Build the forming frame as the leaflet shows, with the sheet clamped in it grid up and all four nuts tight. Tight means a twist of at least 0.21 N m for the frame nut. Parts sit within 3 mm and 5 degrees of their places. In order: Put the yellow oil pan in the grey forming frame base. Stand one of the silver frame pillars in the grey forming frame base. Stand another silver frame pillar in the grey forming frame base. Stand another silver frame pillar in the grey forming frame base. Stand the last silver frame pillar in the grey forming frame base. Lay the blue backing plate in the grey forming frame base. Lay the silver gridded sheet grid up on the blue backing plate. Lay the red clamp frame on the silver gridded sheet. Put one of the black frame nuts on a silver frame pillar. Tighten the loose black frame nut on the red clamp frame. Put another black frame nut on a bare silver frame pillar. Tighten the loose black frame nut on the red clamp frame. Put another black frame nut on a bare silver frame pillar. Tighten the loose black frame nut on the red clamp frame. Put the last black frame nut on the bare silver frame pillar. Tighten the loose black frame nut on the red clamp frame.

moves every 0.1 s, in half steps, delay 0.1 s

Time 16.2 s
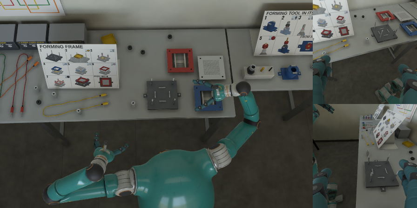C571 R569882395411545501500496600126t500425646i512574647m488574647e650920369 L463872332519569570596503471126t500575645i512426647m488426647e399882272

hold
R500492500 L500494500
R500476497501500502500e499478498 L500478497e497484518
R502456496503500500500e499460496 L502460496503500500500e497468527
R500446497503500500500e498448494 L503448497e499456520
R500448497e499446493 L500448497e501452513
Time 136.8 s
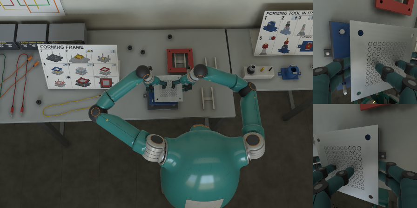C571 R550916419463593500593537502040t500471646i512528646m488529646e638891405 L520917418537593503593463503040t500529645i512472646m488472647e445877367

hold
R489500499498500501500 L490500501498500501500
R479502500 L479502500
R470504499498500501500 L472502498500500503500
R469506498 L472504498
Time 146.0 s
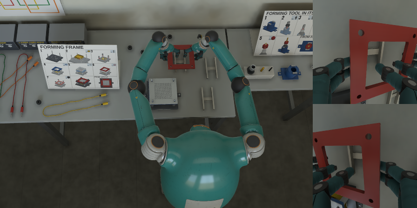C571 R569924472463593499593537502039t500471646i512528646m488528646e627879408 L539924472536593502593464504039t500529645i512472647m488472646e490880402

R470444441 L469444440
R464468428 L461468428
R460488421i500499500m500499500 L459486422
R459494419 L459494419i500501499
R459498416 L459500416
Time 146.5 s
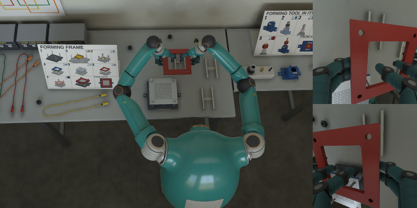C571 R561911455463593499593537502039t500471646i512527647m488527646e634880407 L531911455536593503593464503039t500529645i512473647m488473647e471878393

R459498416 L458502418m500501500
R459500419 L458500418
R459500419e485518497 L458500418498500501500
R459500419e479518497 L459500419i500500501m500500499
R462502422499498498500i500500499m500499500 L460504423i500500501
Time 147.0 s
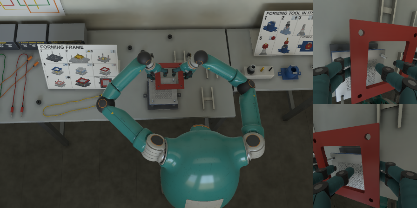C571 R549911432463593499593537502039t500471646i512527647m488528647e634885407 L520911432536593503593464503039t500529645i512473646m488473647e452877377

R470512438 L469514440
R479522460 L480522459i500501499
R490524482 L491522481i500501499
R497518497i500499500m500500499 L499518496m500501500
R500510500 L501510502
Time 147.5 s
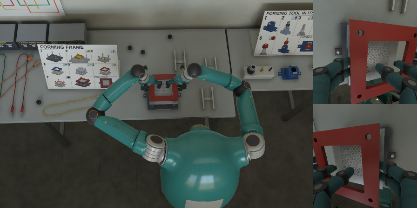C571 R542915418464593499593536502040t500471646i512528646m488528647e631889406 L513915418536593503593464503040t500529645i512472647m488472646e442875363

Lm500501501
Rm500499500
Ri500499500
Lm500502500
hold
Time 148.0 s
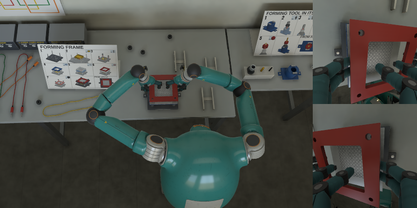C571 R542916418464593498593536502041t500471646i512528646m488529646e631890406 L513916418536593502593464503040t500529645i512472647m488471647e442876363

R500500500i500498501m500498500 L502500499
R503506500496500501500 L502506499497498500500m500502499
R503514500 L502512499496498501500
R500514500 L502514499
R500512500i500498499 L500512500i500502500
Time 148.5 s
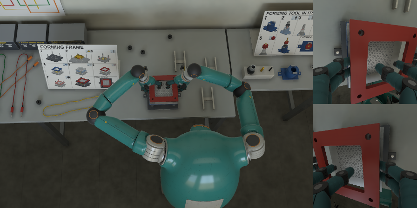C571 R542918418463593497593537502040t500471646i512528647m488528647e631891405 L513918418536593501593464505040t500529645i512472647m488472647e443877364

R499514498m500498500 L500512500
R500514500 L501512502
L501508502
Rm500498499
hold
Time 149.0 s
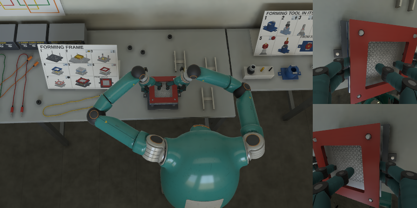C571 R542921418463593496593537502040t500471646i512528647m488528647e632893405 L513921418535594501593465505040t500529645i512472647m488472647e443878364

Ri500499499
hold
R502500499 L499500498
R507500499503500500500 L493502498502500499500
R511502501504500499500 L489502499503500497500i500502499
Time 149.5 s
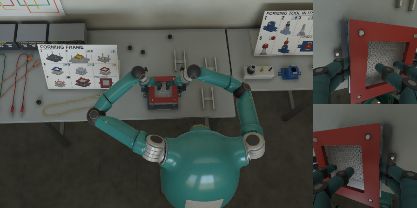C571 R542921418463593497593537502040t500471646i512528646m488528646e632893405 L513921418535594501593465505040t500529645i512472647m488472647e443878364

R508502501 L490502501
R506502500 L494502500
R504504499500500500500 L494504500
R503504500m500499500 L494504500i500499500
R503504500i500499500 L494506500m500498501
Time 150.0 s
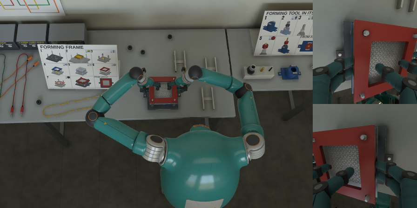C571 R544922418463593499593537503040t500471646i512528646m488528646e634894405 L511922418537593502593463504038t500529645i512474646m488475646e441878361

R503506500 L497508500m500497501
R503506500 L498504501m500499500
R503506500i500501500 L497504500i500499501
R503502500m500501500
R508496501 L492496499
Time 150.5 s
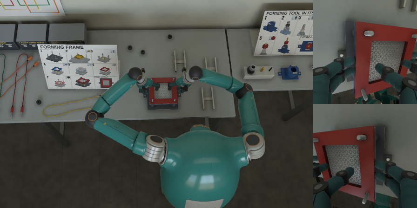C571 R545923419463593498593537503039t500471646i512527646m488527646e635894405 L510924418536593502593464504039t500529645i512472646m488472647e441878361

R518482500 L480484499
R524468500 L476468500
R520452501 L482452500
R511448501 L490448498
R504460499 L494460500
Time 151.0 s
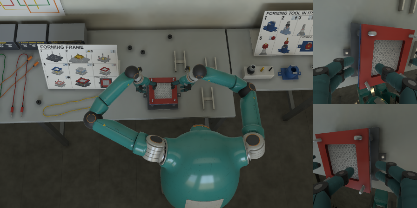C571 R549917419463593499593537503040t500471646i512528646m488528646e638891405 L506917418536593502593463504040t500529645i512472647m488472647e440874358

R500476500 L498478501
L500490500
R500498500
hold
hold
R520488499508494503500 L500486500t500505501i500495500m500495500
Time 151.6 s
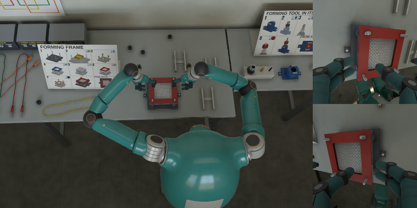C571 R550911419463593498593537503040t500471646i512528646m488528646e638888406 L505911418536593502593463505040t500529645i512472647m488472647e440872358

R541476496518486506500 L500470500
R560466493526478509500 L501468502
R574460491530472513500e582506482 L502478499t500502500
R580456491533470514500 L502490499500502500500
R580456491535470512500 L500496500
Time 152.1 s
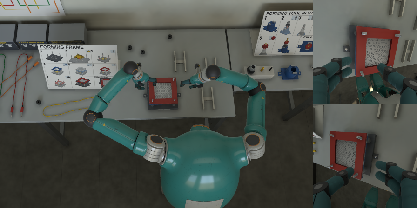C571 R562904418456589509588541524040t500471646i512528646m488528646e652888404 L505905418537593502593463505049t500534646i512467647m488467647e440870359

R579454490533470511500
R579456490532470512500
R580456491533470514500
R580456491533472514500
R580456491532472512500
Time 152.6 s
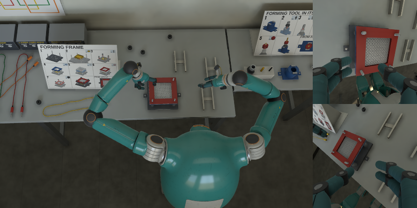C571 R584891415441578522571537560040t500471646i512528646m488528646e678889391 L505905418537593502593463504050t500534646i512467647m488467647e440870359

R578456493533470511500e563524432
R578456493535470512500e551532434
R580456494535470512500e541536438
R580456494535470512500e526538448
R580454494533470514500e513538460
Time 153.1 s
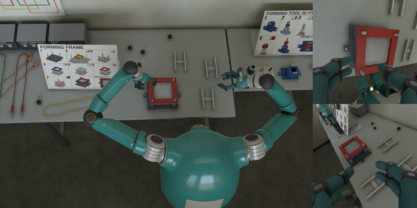C571 R606878413426562527547520586040t500471646i512528646m488528646e695896373 L505905418537593502593463504050t500534646i512467647m488467647e440870359

R574460494532472512500e503536473
R565466496528476510500
R547474499519482507500
R528484499511488504500
R513492499506494500500
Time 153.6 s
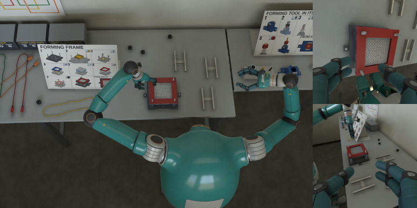C571 R624867412414546523525499597040t500471646i512528646m488528646e696904366 L505905418537593502593463504050t500534646i512467647m488467647e440870359

hold
hold
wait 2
B500500499
B500500492
B500500479
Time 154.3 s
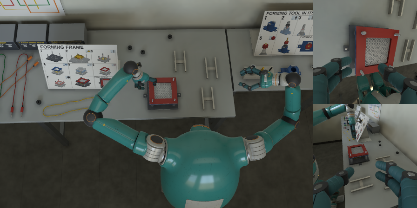C571 R626866412414546522523496597040t500471646i512528646m488528646e696904366 L505905418537593502593463504050t500534646i512467647m488467647e440870360

B500501465
B501501452
B501501441
B501501433
B500501430
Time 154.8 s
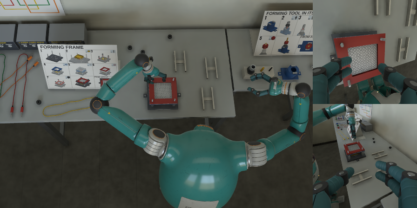C571 R639866403418546534537496593040t500471646i512528646m488528646e703904348 L521905427537593497592463490050t500534646i512467647m488467647e449870379

B500501429
B501501431
B501501437
B501501445
B500501456
